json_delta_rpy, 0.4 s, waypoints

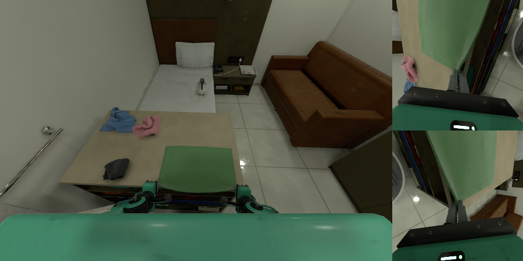R 316 -197 833, 64 -3 -77, 77 -4 64, 4. L 334 193 832, 64 -3 -77, -77 4 -64, 3. Base. Head 0 50. Camera 128 0 1505, 64 0 -77, 0 -100 0

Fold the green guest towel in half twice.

{"right": {"position": {"x": 30.0, "y": 0.0, "z": 40.0}, "rotation": {"roll": 1.0, "pitch": 14.5, "yaw": 0.1}, "grip": 0.00}, "left": {"position": {"x": 20.0, "y": 0.0, "z": 40.0}, "rotation": {"roll": 0.6, "pitch": 14.3, "yaw": 0.3}, "grip": 0.00}, "base": {"forward": 0.0, "left": -0.2, "turn_left": 0.0}, "head": {"pan": 0.0, "tilt": -0.3}}
